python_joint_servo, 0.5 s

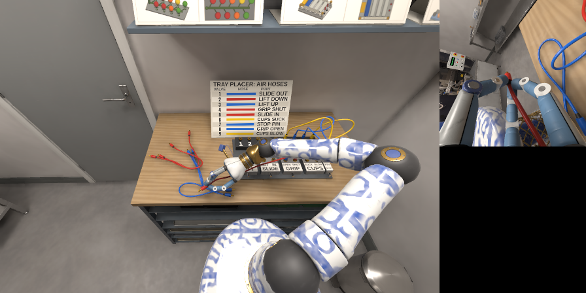R joints 59 69 72 125 -6 46 78, 339 188 129, -35 82 -45, 17 -42 -89, 4, tips 0 -17 147, 4 3 145, -7 3 146. Torso joints 595. Base. Head 0 50. Camera 18 151 735, 64 0 -77, 0 -100 0
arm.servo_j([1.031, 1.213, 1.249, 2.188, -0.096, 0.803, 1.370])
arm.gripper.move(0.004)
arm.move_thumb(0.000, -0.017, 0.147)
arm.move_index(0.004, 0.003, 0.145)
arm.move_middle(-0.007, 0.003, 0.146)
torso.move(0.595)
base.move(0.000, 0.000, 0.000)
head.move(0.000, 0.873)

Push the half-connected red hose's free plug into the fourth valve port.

arm.servo_j([1.031, 1.210, 1.251, 2.192, -0.094, 0.800, 1.372])
arm.gripper.move(0.003)
arm.move_thumb(0.000, -0.012, 0.148)
arm.move_index(0.007, 0.004, 0.148)
arm.move_middle(-0.006, 0.005, 0.148)
